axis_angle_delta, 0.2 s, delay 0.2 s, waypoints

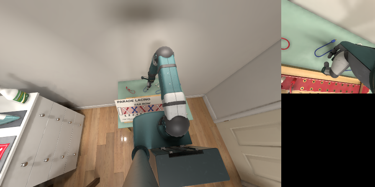R 506 35 56, -57 23 -79, 72 -31 -62, 8, tips 18 30 107, 18 64 108, 6 44 75. Base. Head -6 63. Camera 3 167 965, 45 -4 -89, -10 -100 0

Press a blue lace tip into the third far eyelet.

position: 4.6 -4.5 -1.0; rotation: -0.16 -0.67 0.72 35.8; gripper: 0.9; thumb: 0.0 -0.1 0.0; index: 0.0 0.0 0.0; middle: 0.0 -0.1 -0.1
base: 0.0 0.0 0.0
